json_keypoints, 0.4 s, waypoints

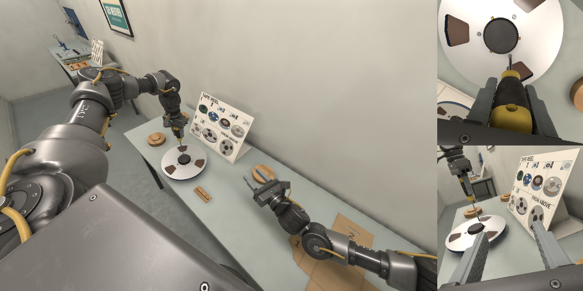R 498 97 211, 50 86 -9, 86 -50 0, 55. L 552 536 197, 0 0 -100, -13 99 0, 33. Base. Head 30 46. Camera 121 40 755, 60 35 -72, 50 -87 0
{"right": {"points": [437.8, -6.6, 221.1, 465.5, 115.6, 210.7, 530.1, 78.1, 210.6]}, "left": {"points": [551.6, 536.2, 317.0, 548.2, 562.5, 197.0, 555.3, 510.1, 196.9]}, "base": [0.0, 0.0, 0.000], "head": [0.522, 0.804]}

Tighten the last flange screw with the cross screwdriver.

{"right": {"points": [437.1, -6.5, 221.2, 465.1, 115.5, 210.8, 529.5, 78.0, 210.8]}, "left": {"points": [551.3, 535.8, 314.2, 550.2, 546.0, 194.2, 552.8, 525.7, 194.2]}, "base": [0.0, 0.0, 0.001], "head": [0.509, 0.804]}
